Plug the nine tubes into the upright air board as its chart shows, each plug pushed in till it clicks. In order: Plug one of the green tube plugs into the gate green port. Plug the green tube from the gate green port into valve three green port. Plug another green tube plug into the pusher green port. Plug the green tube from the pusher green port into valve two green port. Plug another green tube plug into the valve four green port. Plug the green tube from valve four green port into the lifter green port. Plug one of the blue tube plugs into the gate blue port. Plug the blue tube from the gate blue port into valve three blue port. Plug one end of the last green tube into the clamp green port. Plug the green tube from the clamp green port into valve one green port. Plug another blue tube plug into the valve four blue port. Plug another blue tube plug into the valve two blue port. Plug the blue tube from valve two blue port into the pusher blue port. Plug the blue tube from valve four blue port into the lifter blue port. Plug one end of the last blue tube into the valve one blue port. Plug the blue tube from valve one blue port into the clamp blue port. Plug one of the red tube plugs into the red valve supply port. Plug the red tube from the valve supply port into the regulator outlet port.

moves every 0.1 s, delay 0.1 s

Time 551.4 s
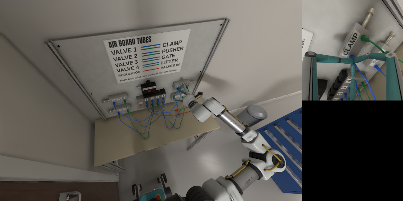C553 R552654393473531591509595471004t500495665i508506666m492506666e640648275 E484553

R499500498t500493503i502500502m498500502
R500499496t500492503i503501502m497501502
R501498493t500492503i504502502m496502502
R502498487t500498501
R504497481i501501500m499500500
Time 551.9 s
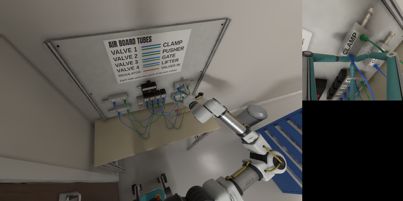C553 R552654391473531591509595470013t500486668i511506668m489506668e641649272 E484553

R506494475497500499500t500501499
R508490470493500498500i499500500
R508484464488500496500m501500500
R510479460484500495500
R513480459480500494500
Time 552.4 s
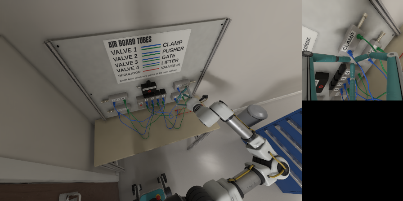C553 R556651380474539588511592463013t500487667i511506668m489506668e644651268 E484553

R516484462479499494500
R524497469478498494500
R532511479479498494500
R539525490479498493500
R543535499480498493500
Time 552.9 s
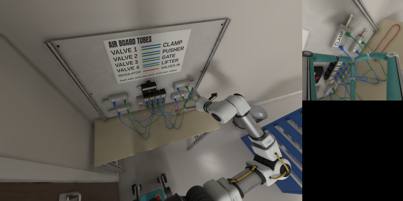C553 R566651367477564573519576439013t500487667i511506668m489506668e644648268 E484553

R543541509480497493500
R541543517480497494500
R538543523481497494500e493495512
R537543527481498493500e491490518
R538544527482498493500
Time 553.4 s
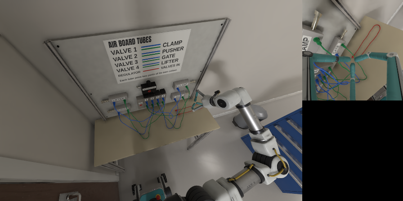C553 R583670371481584551528554421013t500487667i511506668m489506668e643650269 E484553

R539545526481498492500
R539545526481498492500
R539544525481498492500
R540544523482498492500
R542544521482497492500
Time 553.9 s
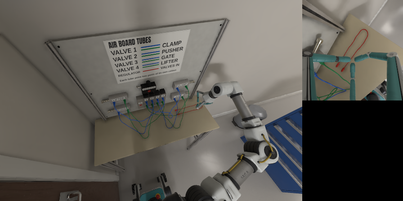C553 R599691382489596525536527411013t500487667i511506668m489506668e636646281 E484553

R543545519481497491500e467490541
R540542517482497491500
R529528512488499493500
hold
R505502500499500498500
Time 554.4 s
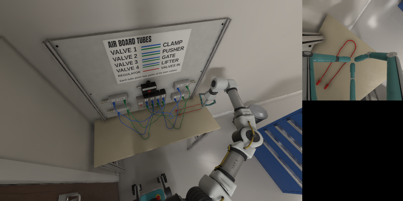C554 R616707386499600501541501409013t500487667i511506668m489506668e624642295 E484553

R501499498
hold
hold
R502508500500497500500
R505518502500495500500
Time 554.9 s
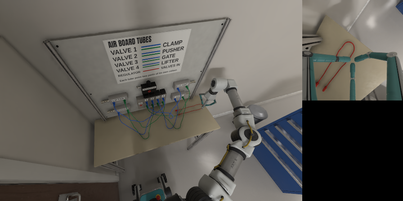C554 R617707387500600500541500409013t500487667i511506668m489506668e623642296 E484553

R506525503500493500500
R506524503500494500500
R504520501
R502516500501497500500
R500514499
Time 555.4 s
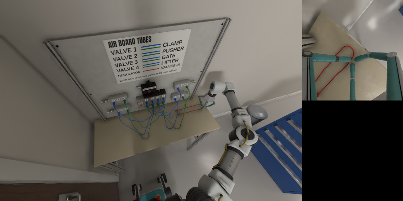C554 R619717388500600500547500412013t500487667i511506668m489506668e622645298 E484553

R500512499
R499508498500500500500
hold
hold
hold
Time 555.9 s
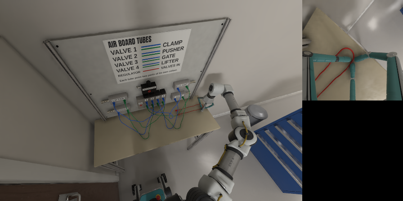C554 R620721388500600500548500412012t500487667i511506668m489506668e622647298 E484553

hold
Rt500502501i497498500m503498500
Rt500504501i496497500m504497500
Rt500505500i496497500m504497500
Rt500505500i495497500m505498500
Rt500505500i495498500m505498500
Rt500505500i495497500m505498500
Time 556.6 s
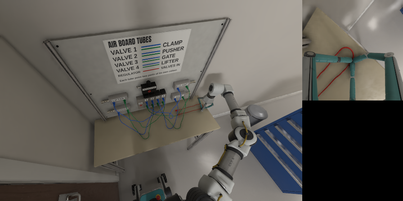C554 R619721388500600500548500412002t500492667i506503668m493503668e622647298 E484553

Rt500506500i498499499m505497499
Rt500503498i497498497m503498497
Rt500505496i493496495m507496495
R500500498t500507495i491495494m508495494
Rt500507496
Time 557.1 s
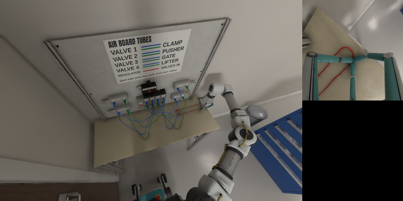C553 R619721389500600500548500412001t500494668i506504669m494504669e622647298 E484553

hold
hold
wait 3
R499492498
R500486498
R501478497501500500500
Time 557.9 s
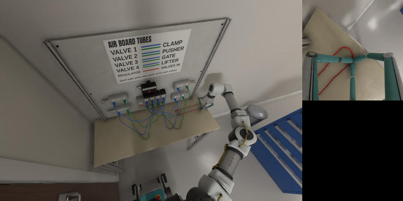C554 R620720388500600500548500412000t500494668i506503668m494504668e622647298 E484553

R504474496502500500500
R509470493504500499500
R514467491506500499500
R517464488507500499500
R519463486508500500500
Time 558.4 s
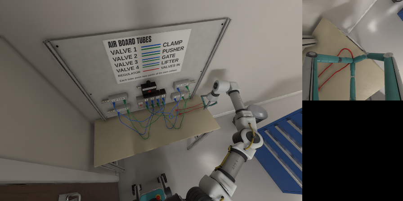C554 R623709387500600505548504413000t500494668i506504668m494504668e625644294 E484553

R517461486508500500500
R514459485509500500500
R507455484509500500500
R502453483510500500500e515499475
R497451482511500500500e515500475
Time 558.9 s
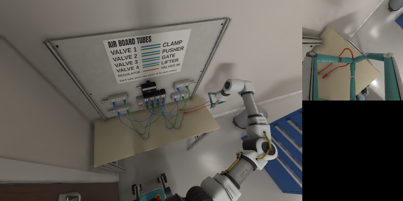C553 R629693383500598518548515414000t500494668i505504668m495504668e634643283 E484553

R494450482511500501500e513500477
R493450482511500501500
R492451483511500501500
R492453482510500501500
R490455482510500501500
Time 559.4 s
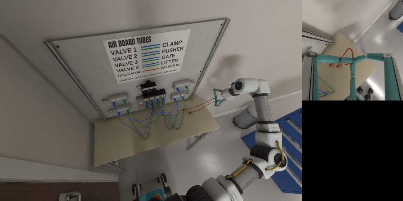C553 R627674378499594533548530417000t500494668i505504668m495504668e639644274 E484553

R488458482510499502500
R486461482509499502500
R486463482509499502500
R485464482509500502500
R485463483509500502500
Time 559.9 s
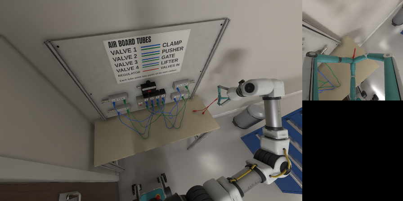C553 R622657372497589546548542423000t500494668i505504668m496504668e642646269 E484553

R485463482509500503500
R484464482509499503500
R485466483509499503500
R489475487
hold
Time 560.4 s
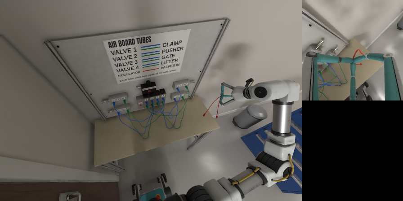C553 R616643366493582557546553429000t500494668i505504668m496504668e643647267 E484553

hold
R499497499
hold
hold
hold
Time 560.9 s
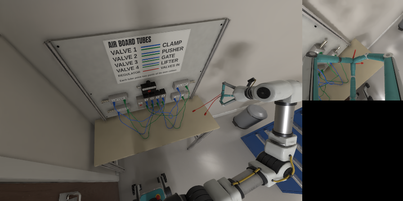C553 R615641365493581558546554430000t500494668i505504668m496504668e643646267 E484553

hold
hold
hold
hold
hold
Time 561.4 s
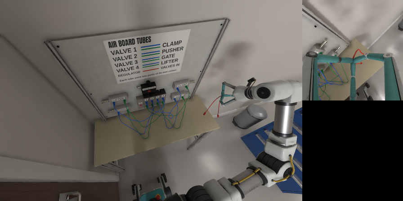C553 R615641365493581558546554430000t500494668i505504668m496504668e643646267 E484553

hold
hold
hold
hold
hold
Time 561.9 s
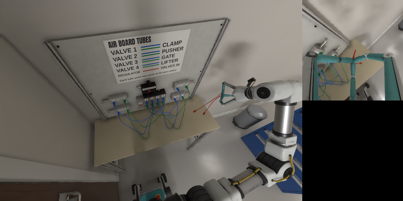C553 R615641365493581558546554430000t500494668i505504668m496504668e643646267 E484553

hold
hold
hold
hold
hold
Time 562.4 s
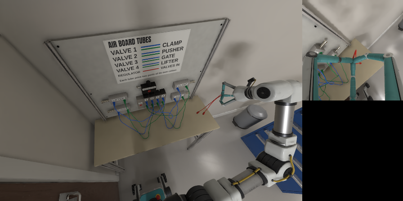C553 R615641365493581558546554430000t500494668i505504668m496504668e643646267 E484553

hold
hold
hold
hold
hold
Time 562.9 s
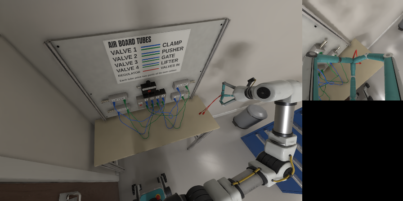C553 R615641365493581558546554430000t500494668i505504668m496504668e643646267 E484553

hold
hold
hold
hold
hold
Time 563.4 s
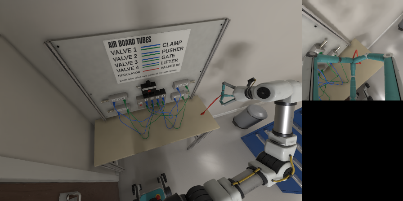C553 R615641365493581558546554430000t500494668i505504668m496504668e643646267 E484553

hold
hold
hold
hold
hold
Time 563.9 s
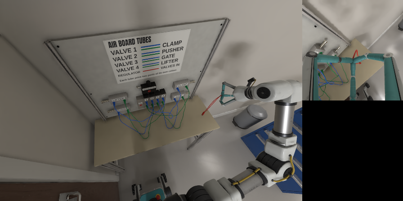C553 R615641365493581558546554430000t500494668i505504668m496504668e643646267 E484553

hold
hold
hold
hold
hold
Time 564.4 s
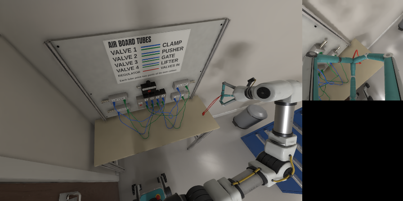C553 R615641365493581558546554430000t500494668i505504668m496504668e643646267 E484553

hold
hold
hold
hold
hold
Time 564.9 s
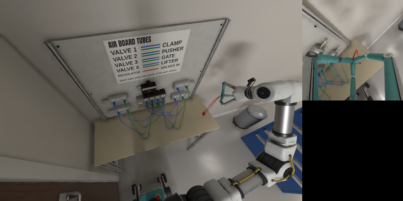C553 R615641365493581558546554430000t500494668i505504668m496504668e643646267 E484553

hold
hold
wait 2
R494495494502500500500
R489491490
R484488486503500501500
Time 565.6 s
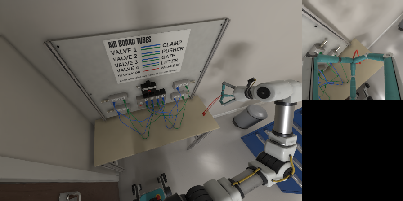C553 R615641365493581558546555430000t500494668i505504668m496504668e643646266 E484553

R482487485503500502500
R480488484503499502500
R478489482503499502500
R472490479503498502500
R467491477503498502500
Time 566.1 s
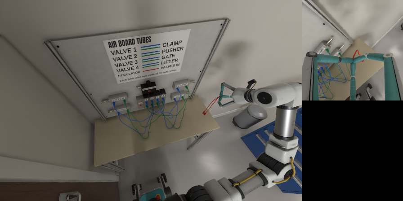C553 R608636360491578562545559433000t500494668i505504668m496504668e644647266 E484553

R463491475503498503500
R460492474503497503500
R459492474
R458493474502497502500
R455493474501496502500
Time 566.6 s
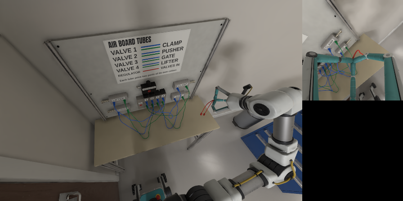C553 R593633351487575565545563437000t500494668i505504668m496504668e644647265 E484553

R451494475499495502500
R446495475497495502500
R442496476496494501500
R440497476495494501500
R440497476495493501500
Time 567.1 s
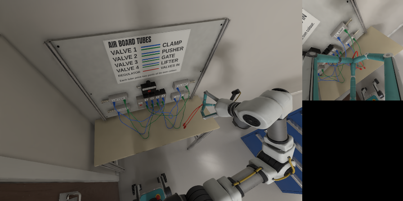C553 R573631341481575563547563439000t500494668i505504668m496504668e641641270 E484553

R439497475494493501500e484475519
R439497475494493501500e481472519
R439497476495493501500
R439497478495493501500
R439498480495492501500
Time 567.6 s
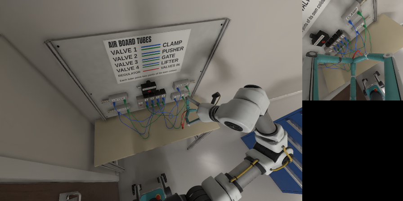C553 R548631330475579555553559439000t500494668i505504668m496504668e633628279 E484553

R438498482494491501500
R438499483494490501500e472477521
R437498484495490502500
R437499484495490502500
R437499484495490502500
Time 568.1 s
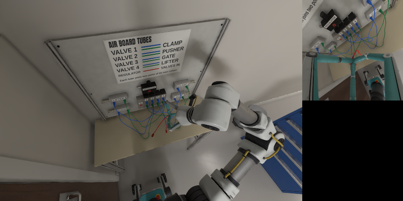C553 R523631323468583546559555441000t500494668i505504668m496504668e620617289 E484553

R437499485495489502500
R437499485495489501500e463484520
R438499485495489501500
R438499485495490501500
R440500487495491501500
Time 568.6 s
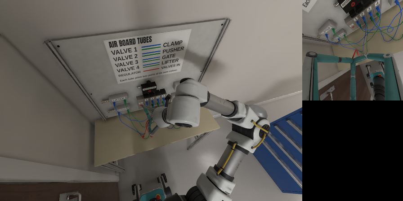C553 R497630316461586534567552447000t500494668i505504668m496504668e604607298 E484553

R442500490496491501500
R445501492497492501500
R447501494498492501500e463495513
R449501496498493501500e462495511
R450502496498493501500e462495509
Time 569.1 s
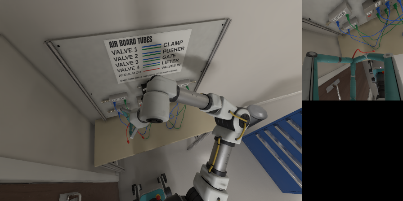C553 R474631311457587524573549452000t500494668i505504668m496504668e585603304 E484553

R449502496498493501500e460500511
R449502497498493501500e459501510
R449502497498493500500e457502509
R450502496498493500500e457502507
R451502496498493500500e458502505
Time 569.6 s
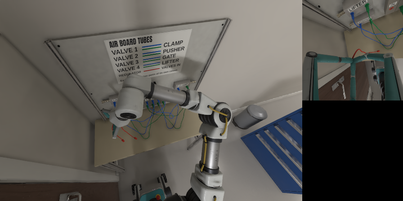C553 R453632310455588517577547458000t500494668i505504668m496504668e567601308 E484553

R453502497498493501500
R458503498499494501500
R463504499499495501500
R467505499500496501500
R469505499500496500500
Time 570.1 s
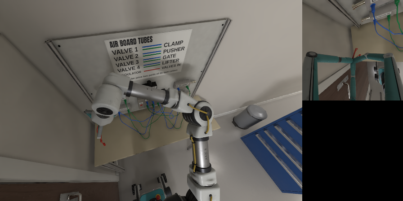C553 R435634309454588510581546464000t500494668i505504668m496504668e551602309 E484553

R470505499500496500500
R472505500
R475505500500497501500
R478505499501498501500
R481505499501498501500
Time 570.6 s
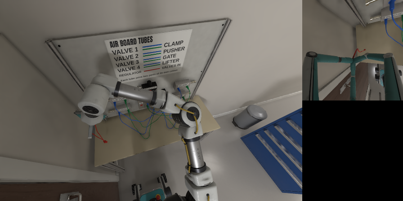C553 R424636309454588507583546468000t500494668i505504668m496504668e540603309 E484553

R484505499
R489503499501499500500
hold
hold
hold
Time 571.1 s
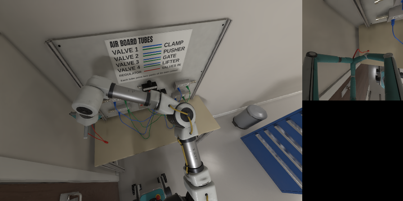C553 R418638309453588507583546470000t500494668i505504668m496504668e535605308 E484553

R500499498
hold
hold
hold
hold
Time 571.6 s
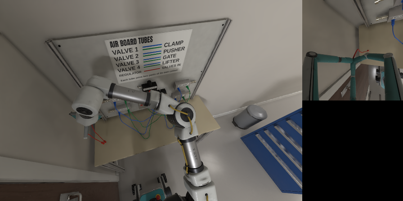C553 R418638309453588507583547470000t500494668i505504668m496504668e535604308 E484553

hold
hold
hold
hold
hold
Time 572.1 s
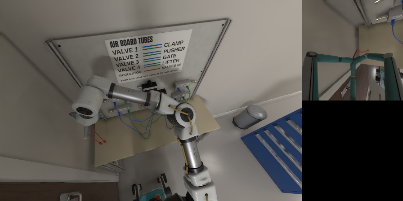C553 R418638309453588507583547470000t500494668i505504668m496504668e535604308 E484553

hold
hold
hold
hold
hold
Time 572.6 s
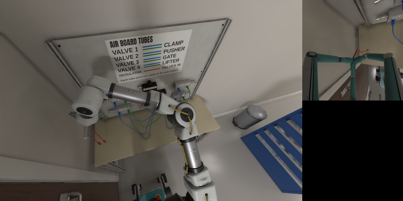C553 R418638309453588507583547470000t500494668i505504668m496504668e535604308 E484553

hold
hold
hold
hold
hold
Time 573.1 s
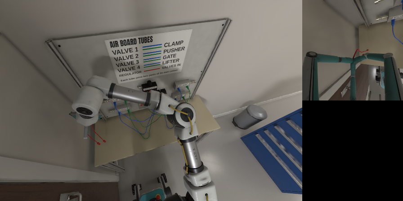C553 R418638309453588507583547470000t500494668i505504668m496504668e535604308 E484553

R495504500
R492508501
R490512502
R492513501
R499514499500500499500
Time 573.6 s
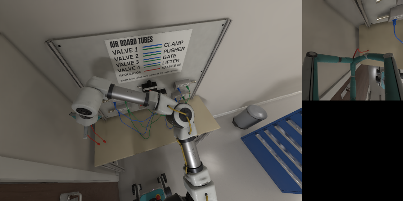C553 R416641309453588507583547470000t500494668i505504668m496504668e534606309 E484553

R506515496500500498500
R512516494
R515516493500500498500
R517516493499500497500
R518516492499500497500
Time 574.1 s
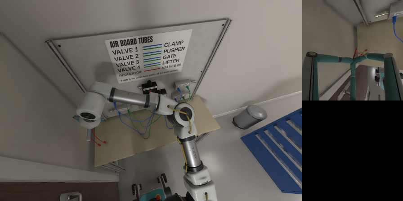C553 R419647309455589507584545470000t500494668i505504668m496504668e537608311 E484553

R518516492499499497500
R518515492500500497500
R518515492499500497500
R519515493499500496500
R520515494499500496500
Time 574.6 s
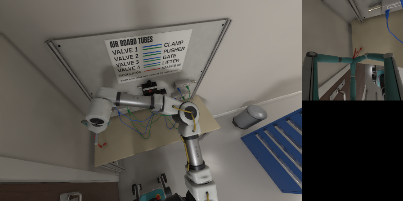C553 R427654306458591506586542470000t500494668i505504668m496504668e542609313 E484553

R521515495499501496500
R522516495499501496500e517502503
R523517495499501495500e519502503
R526518496499501495500e518505504
R527519496499501495500
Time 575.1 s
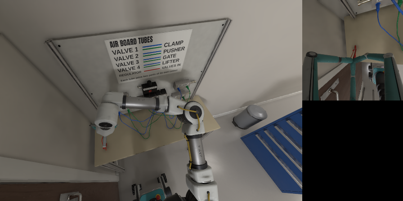C553 R436661304463593505588537469000t500494668i505504668m496504668e549610314 E484553

R529521496499502494500
R530523496500502494500
R530523496500502494500
R530523496500501494500
R530523497500501494500
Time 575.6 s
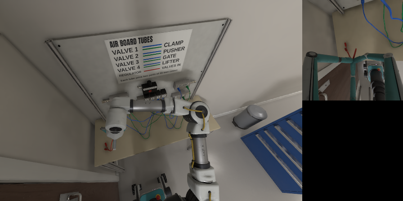C553 R448670303470595506589530466000t500494668i504504668m496504668e556613316 E484553

R530524497500502494500
R529526497499502494500
R528527497499502494500
R527527498499501494500e517510503
R527527498499501494500e516509502
